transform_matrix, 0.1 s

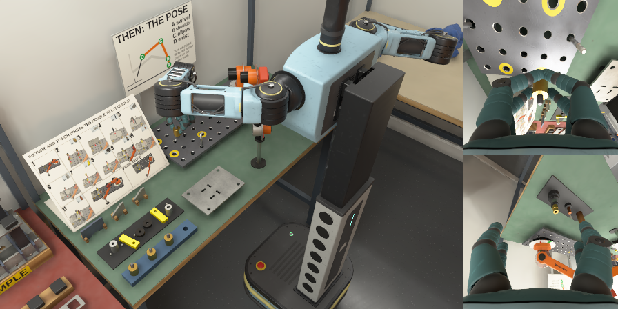R 252 -420 1040, 41 29 -87, -58 81 0, 112, tips 19 -66 131, 19 66 131, -19 66 131, -19 -66 131. L 486 227 987, -4 23 -97, -99 -13 1, 0, tips 19 7 126, 19 -3 124, -19 -19 131, -19 18 131. Base. Camera -443 941 1987, 48 -52 -70, -74 -68 -1
right matrix: -0.704 -0.583 0.406 0.252 -0.506 0.812 0.290 -0.420 -0.499 -0.001 -0.867 1.040; gripper: 0.112; thumb: 0.019 -0.066 0.131; index: 0.019 0.066 0.131; middle: -0.019 0.066 0.131; ring: -0.019 -0.066 0.131
left matrix: 0.120 -0.992 -0.039 0.486 -0.965 -0.125 0.229 0.227 -0.232 0.011 -0.973 0.987; gripper: 0.000; thumb: 0.019 0.007 0.126; index: 0.019 -0.003 0.124; middle: -0.019 -0.019 0.131; ring: -0.019 0.018 0.131
base: 0.000 0.000 0.000

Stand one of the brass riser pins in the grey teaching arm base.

right matrix: -0.703 -0.584 0.406 0.253 -0.506 0.812 0.290 -0.421 -0.499 -0.001 -0.866 1.040
left matrix: 0.012 -1.000 -0.001 0.549 -0.970 -0.012 0.244 0.236 -0.244 -0.002 -0.970 0.981; thumb: 0.019 -0.004 0.120; index: 0.019 0.014 0.114; middle: -0.019 0.017 0.110; ring: -0.019 -0.017 0.109
